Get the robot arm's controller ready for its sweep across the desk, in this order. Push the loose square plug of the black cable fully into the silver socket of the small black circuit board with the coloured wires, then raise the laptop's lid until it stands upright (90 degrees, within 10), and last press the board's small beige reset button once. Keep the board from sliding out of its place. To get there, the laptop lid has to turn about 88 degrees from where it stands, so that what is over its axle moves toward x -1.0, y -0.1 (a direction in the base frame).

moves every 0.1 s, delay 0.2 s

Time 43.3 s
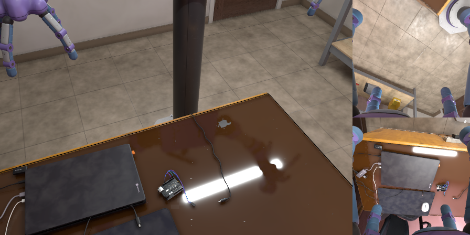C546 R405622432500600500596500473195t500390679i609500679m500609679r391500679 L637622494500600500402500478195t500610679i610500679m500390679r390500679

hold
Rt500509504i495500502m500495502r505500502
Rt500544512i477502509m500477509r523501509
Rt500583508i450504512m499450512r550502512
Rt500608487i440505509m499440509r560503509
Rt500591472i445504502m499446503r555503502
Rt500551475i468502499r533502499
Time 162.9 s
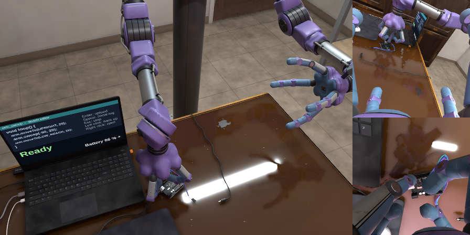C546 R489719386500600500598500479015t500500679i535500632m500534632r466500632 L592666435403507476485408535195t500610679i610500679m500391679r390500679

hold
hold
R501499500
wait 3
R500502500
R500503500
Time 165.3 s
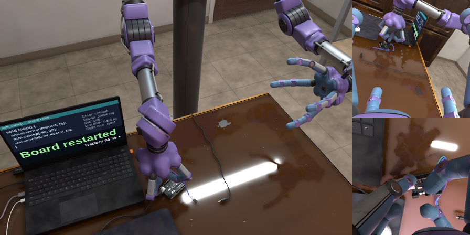C546 R488717387500600499598500479015t500500679i535500632m500534632r466500632 L592666435403507476485408535195t500610679i610500679m500391679r390500679

R499465505
R500462507
R502460510
R502459513
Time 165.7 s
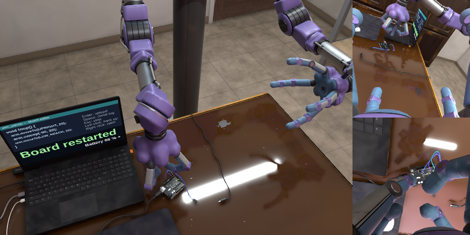C546 R488703388500600499598500479015t500500679i535500632m500534632r466500632 L592666435403507476485408535195t500610679i610500679m500391679r390500679

R502461513
R502464511
R502472508
R502481505
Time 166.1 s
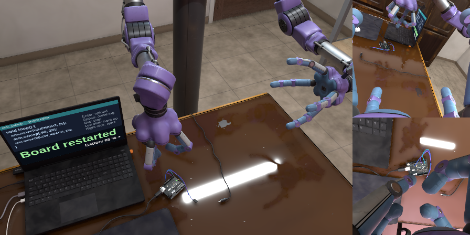C546 R488685394500600498598500479015t500500679i535500632m500534632r466500632 L592666435403507476485408535195t500610679i610500679m500391679r390500679

R501491502
hold
hold
hold
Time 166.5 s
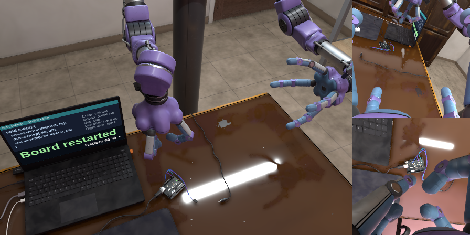C546 R489679395500600499598500479015t500500679i535500632m500534632r466500632 L592666435403507476485408535195t500610679i610500679m500391679r390500679

hold
hold
hold
hold
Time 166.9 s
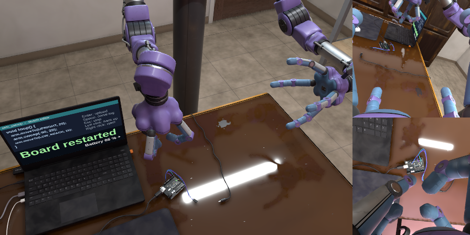C546 R489680395500600500598500479015t500500679i535500632m500534632r466500632 L592666435403507476485408535195t500610679i610500679m500391679r390500679

hold
hold
hold
hold
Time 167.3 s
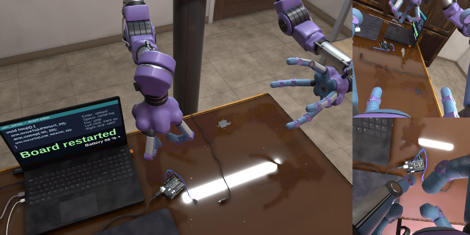C546 R489680395500600500598500479015t500500679i535500632m500534632r466500632 L592666435403507476485408535195t500610679i610500679m500391679r390500679

done
